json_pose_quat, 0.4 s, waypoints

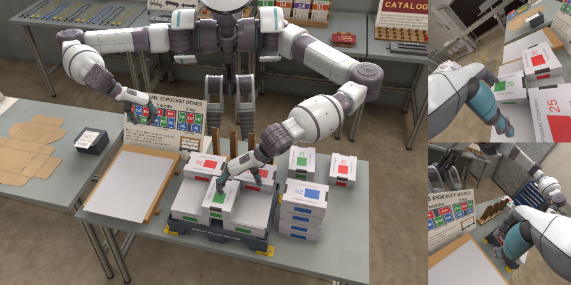R 474 -341 1087, 1 0 -100, -14 99 0, 31, tips 21 32 153, 30 83 155, 6 84 154. L 725 47 975, 0 -1 -100, -17 99 -1, 119, tips 22 13 152, 30 -128 154, 6 -130 155. Base. Camera 1657 38 2035, -74 -6 -67, -4 100 -5
{"right": {"position": [0.474, -0.341, 1.087], "rotation": [0.003, -0.069, 0.998, 0.002], "gripper": 0.031, "thumb": [0.021, 0.032, 0.153], "index": [0.030, 0.083, 0.155], "middle": [0.006, 0.084, 0.154]}, "left": {"position": [0.725, 0.047, 0.975], "rotation": [0.002, -0.083, 0.997, -0.003], "gripper": 0.119, "thumb": [0.022, 0.013, 0.152], "index": [0.030, -0.128, 0.154], "middle": [0.006, -0.130, 0.155]}, "base": [0.000, 0.000, 0.000]}

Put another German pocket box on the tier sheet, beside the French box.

{"right": {"position": [0.474, -0.342, 1.087], "rotation": [0.003, -0.069, 0.998, 0.001], "gripper": 0.030, "thumb": [0.022, 0.032, 0.153], "index": [0.030, 0.084, 0.155], "middle": [0.006, 0.083, 0.155]}, "left": {"position": [0.731, 0.138, 0.988], "rotation": [0.003, -0.291, 0.957, -0.003], "index": [0.030, -0.130, 0.154], "middle": [0.006, -0.131, 0.155]}}
